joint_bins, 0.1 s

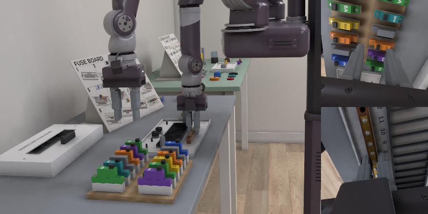R joints -53 56 34 87 1 2 -45, 261 81 28, 0 0 -100, 99 14 0, 13. L joints 50 33 29 98 0 20 -132, 300 471 179, 0 0 -100, 99 14 0, 37. Torso joints 846. Base. Camera -179 1367 427, 39 -89 -22, -92 -38 -6

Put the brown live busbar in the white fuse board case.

128 129 128 127 128 128 128 0 128 128 128 128 128 128 128 99 128 128 128 128
